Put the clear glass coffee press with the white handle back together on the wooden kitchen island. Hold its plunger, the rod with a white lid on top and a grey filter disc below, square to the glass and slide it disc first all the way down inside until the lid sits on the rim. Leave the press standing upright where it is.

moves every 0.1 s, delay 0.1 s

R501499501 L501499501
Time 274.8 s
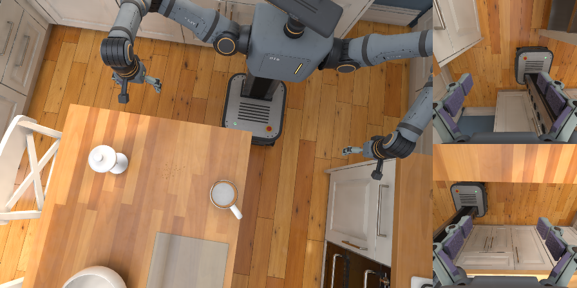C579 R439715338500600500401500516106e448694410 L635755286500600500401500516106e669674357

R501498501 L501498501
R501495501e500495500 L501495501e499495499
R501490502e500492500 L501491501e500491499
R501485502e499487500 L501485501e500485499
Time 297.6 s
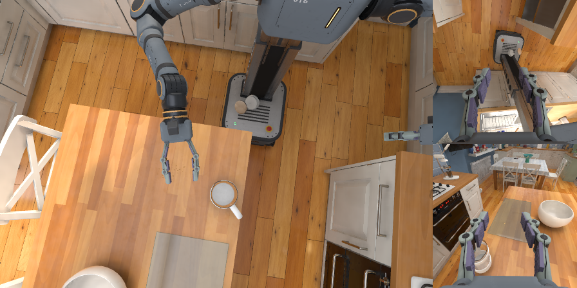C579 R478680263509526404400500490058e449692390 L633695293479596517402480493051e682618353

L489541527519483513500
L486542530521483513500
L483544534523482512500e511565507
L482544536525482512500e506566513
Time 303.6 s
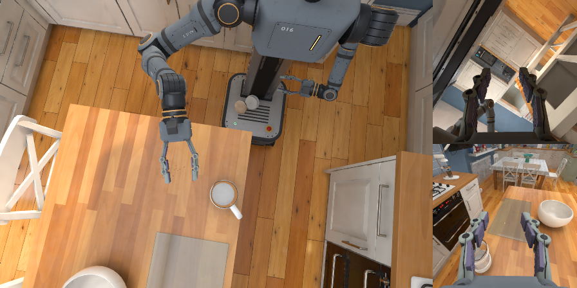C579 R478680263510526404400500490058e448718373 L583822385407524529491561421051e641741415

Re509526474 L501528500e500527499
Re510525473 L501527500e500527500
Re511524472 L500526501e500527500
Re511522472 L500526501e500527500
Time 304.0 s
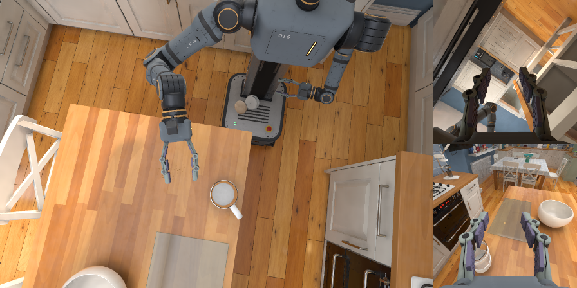C579 R478680263510526404401500490058e452729362 L583832385407524529491561421051e640753415

Re511520472 L500525501e500526500
Re512519473 L501525501e500525500
Re512517473 L501525501e500525500
Re512515474 L501525501e501525500
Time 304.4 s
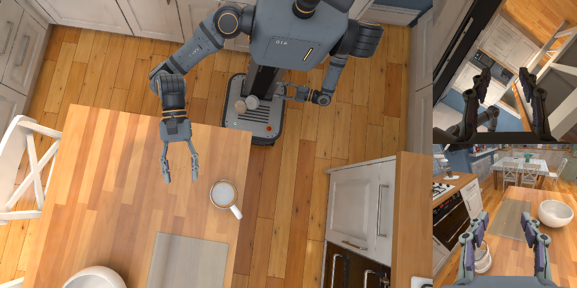C579 R478680263510526404400500490058e455734355 L583840385407524529491561421051e640759415

Re512514475 L501525501e500525500
Re512513476 L500524500e500525500
Re512511476 L500524500e500525500
Re512510477 L500524500e500525501
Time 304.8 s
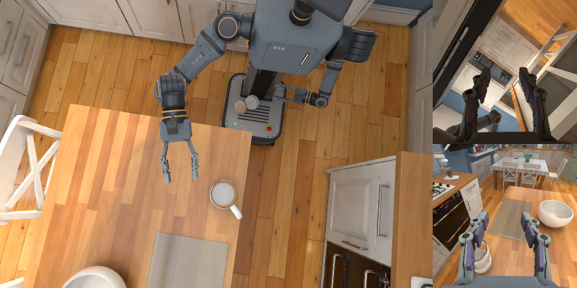C579 R478680263510526404400500490058e458739347 L583849385407524529491561421051e640768415

Re512509478 L501525501e500526500
Re512508479 L501525501e500526500
Re512507480 L501525501e500526500
Re512507481 L500525500e500526501
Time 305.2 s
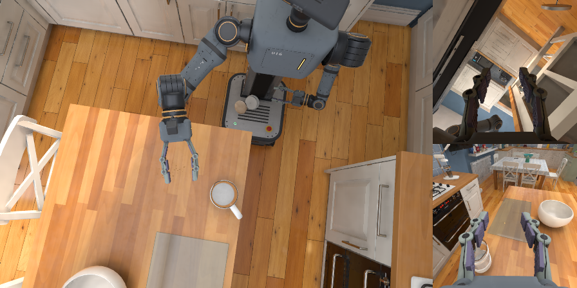C579 R478680263510526404401500490058e463743338 L583858385407524529491561421051e640779415

Re512506482 L500524500e501525502
Re512505483 L500522501e501525502
Re512504485 L501521501e502523503
Re510504487 L501520501e502522502
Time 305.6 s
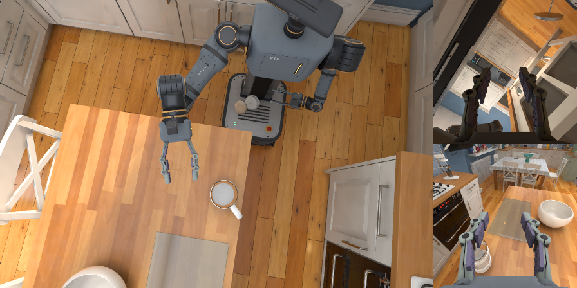C579 R478680263510526404401500490058e466744333 L583865385407524529491561421051e640785415

Re509503489 L501519500e501520501
Re508503491 L500517500e500518501
R501500501e507503493 L500516501e500516500
Re506502494 L500514501e500515500
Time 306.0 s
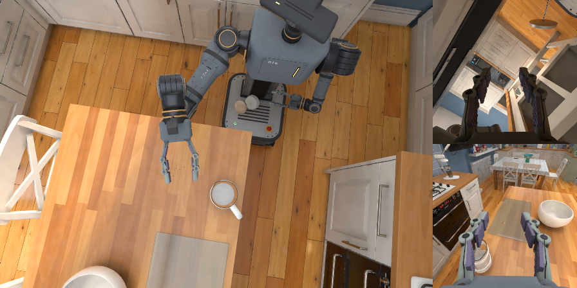C579 R478680263510526404401500490058e470745329 L583872385407524529491561421051e641793416

Re505502495 L500513501e500513500
Re504501496 L500511500e500512500
L500509500e500510500
L500508500e500508500
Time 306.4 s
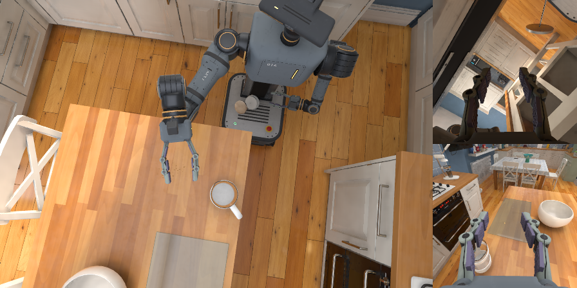C579 R478680263510526404401500490058e472745327 L583876385407524529491561421051e641797416

L501506501e500506500
L501505501e500505500
hold
hold
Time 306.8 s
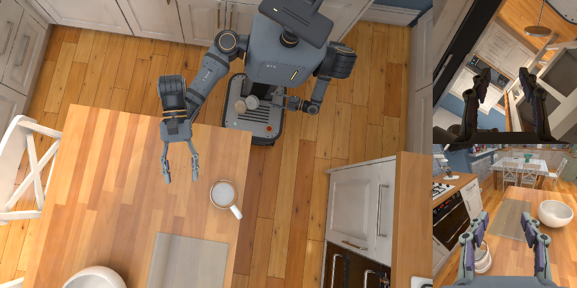C579 R478680263509526404400500490058e472746327 L583878385407524529491561421051e641799416

hold
hold
hold
L500502501
